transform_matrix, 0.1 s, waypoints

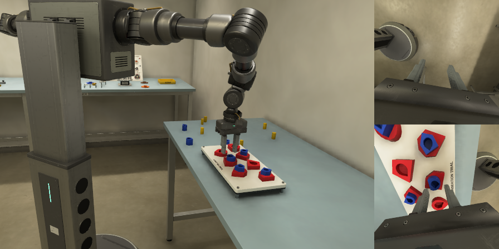R 186 -574 940, 1 0 -100, -73 69 -1, 38. L 344 479 1005, 0 0 -100, 84 54 0, 56. Base. Camera -783 -839 1357, 86 40 -31, 43 -90 4
right matrix: -0.687 -0.726 0.006 0.186 -0.726 0.687 -0.002 -0.574 -0.002 -0.006 -1.000 0.940; gripper: 0.038
left matrix: -0.539 0.842 -0.002 0.344 0.842 0.539 0.004 0.479 0.004 0.000 -1.000 1.005; gripper: 0.056
base: 0.000 0.000 0.000

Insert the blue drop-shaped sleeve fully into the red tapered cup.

right matrix: -0.694 -0.720 0.004 0.241 -0.720 0.694 -0.001 -0.504 -0.002 -0.003 -1.000 0.940; gripper: 0.053
left matrix: -0.530 0.848 0.004 0.344 0.848 0.530 0.007 0.479 0.004 0.007 -1.000 1.005
